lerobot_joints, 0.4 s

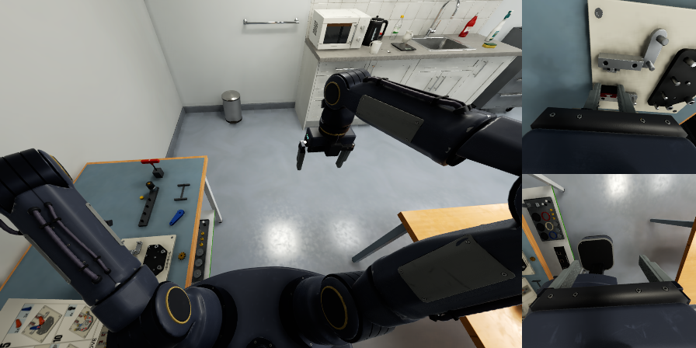R joints -4 7 13 97 -21 83 20, 394 -207 370, 0 0 -100, 0 -100 0, 110. L joints 25 41 -38 103 0 35 -51, 244 517 31, -27 0 -96, 0 -100 0, 29. Torso joints 586. Base. Camera 48 -5 774, 62 -5 -78, -8 -100 0
{"right_j1.pos": -3.6, "right_j2.pos": 7.1, "right_j3.pos": 12.8, "right_j4.pos": 96.5, "right_j5.pos": -20.9, "right_j6.pos": 82.9, "right_j7.pos": 20.2, "right_grip.pos": 100, "left_j1.pos": 25.0, "left_j2.pos": 41.4, "left_j3.pos": -38.3, "left_j4.pos": 103.2, "left_j5.pos": -0.1, "left_j6.pos": 35.3, "left_j7.pos": -51.1, "left_grip.pos": 27, "t1.pos": 585.6, "forward.pos": 0.0, "left.pos": 0.0, "turn_left.pos": 0.0}

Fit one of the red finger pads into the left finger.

{"right_j1.pos": -3.6, "right_j2.pos": 7.1, "right_j3.pos": 12.8, "right_j4.pos": 96.5, "right_j5.pos": -20.9, "right_j6.pos": 82.9, "right_j7.pos": 20.2, "right_grip.pos": 100, "left_j1.pos": 25.0, "left_j2.pos": 41.5, "left_j3.pos": -38.3, "left_j4.pos": 103.2, "left_j5.pos": -0.1, "left_j6.pos": 35.2, "left_j7.pos": -51.0, "left_grip.pos": 40, "t1.pos": 585.6, "forward.pos": 0.0, "left.pos": 0.0, "turn_left.pos": 0.0}
